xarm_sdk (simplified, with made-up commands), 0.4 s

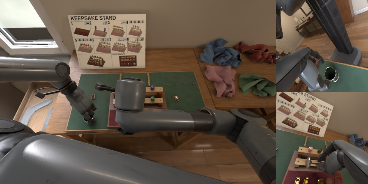R 370 117 169, -5 20 -98, 99 -12 -7, 0, tips 16 37 124, 24 54 126, 6 44 67, -13 41 60. L 285 300 77, 0 -1 -100, 43 90 0, 36, tips 17 -10 123, 27 -82 125, 6 -43 75, -13 -40 67. Base. Head 14 58. Camera 117 17 635, 51 13 -85, 24 -97 0
right.set_servo_cartesian([370.4, 117.3, 169.3, -175.7, -11.2, 82.0])
right.set_gripper_position(0)
right.move_thumb(16.1, 36.7, 123.9)
right.move_index(24.1, 54.3, 125.6)
right.move_middle(5.6, 43.8, 66.8)
right.move_ring(-13.4, 41.5, 59.6)
left.set_servo_cartesian([285.1, 299.9, 77.5, -179.9, 0.4, 154.6])
left.set_gripper_position(320)
left.move_thumb(16.5, -10.0, 123.2)
left.move_index(26.8, -82.0, 124.8)
left.move_middle(5.6, -43.4, 74.6)
left.move_ring(-13.1, -40.2, 66.6)
base.move(0.0, 0.0, 0.0)
head.move(13.9, 58.0)

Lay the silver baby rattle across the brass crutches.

right.set_servo_cartesian([325.8, 140.0, 109.5, -175.6, -11.2, 83.3])
right.move_thumb(17.7, 43.0, 122.5)
right.move_index(23.1, 46.7, 122.7)
right.move_middle(5.6, 43.8, 66.7)
right.move_ring(-13.2, 41.5, 59.5)
left.set_servo_cartesian([283.1, 302.3, 75.3, -180.0, 0.2, 154.6])
left.move_thumb(16.6, -10.1, 123.2)
left.move_index(26.6, -82.2, 124.8)
left.move_middle(5.6, -43.4, 74.7)
left.move_ring(-13.2, -40.2, 66.7)
